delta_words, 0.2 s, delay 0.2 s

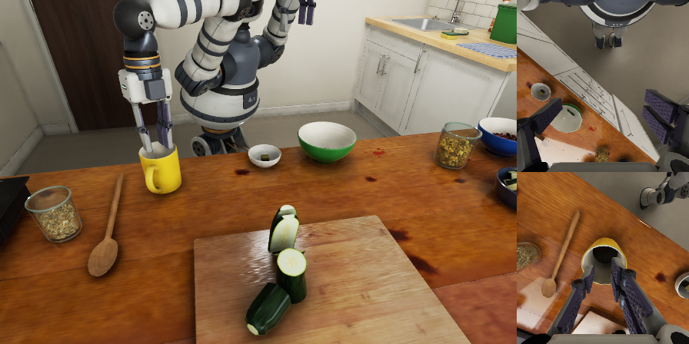R -215 320 571, -1 100 -7, 74 5 67, 28. L 105 164 948, 0 100 0, 55 0 84, 120. Camera 440, 0 57 82, 100 -1 0

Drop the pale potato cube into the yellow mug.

R right 1 up 22 away 4 L right 0
